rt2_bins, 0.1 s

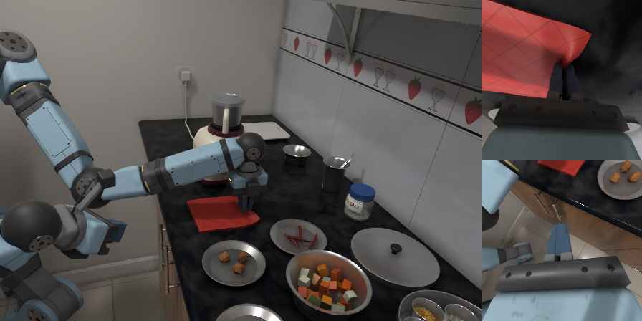R 570 89 111, 12 81 -57, 99 -14 0, 0. L 696 433 15, 0 0 -100, 69 72 0, 5. Camera 982 -308 558, -34 82 -46, 90 42 8

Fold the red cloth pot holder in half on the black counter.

0 128 128 128 128 128 128 255 128 128 128 128 128 128 243
